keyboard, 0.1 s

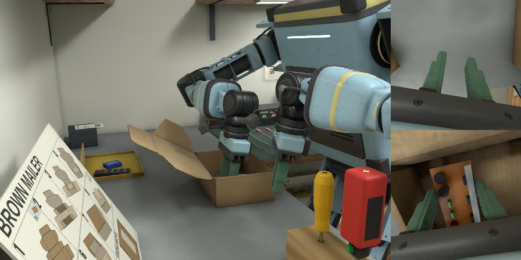R 75 365 908, -17 98 -4, -22 0 98, 53. L 168 307 732, -18 98 2, 12 0 99, 27. Base. Camera 1230, -1 24 97, 100 3 0

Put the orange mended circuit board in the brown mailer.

R> a1 f8 x5
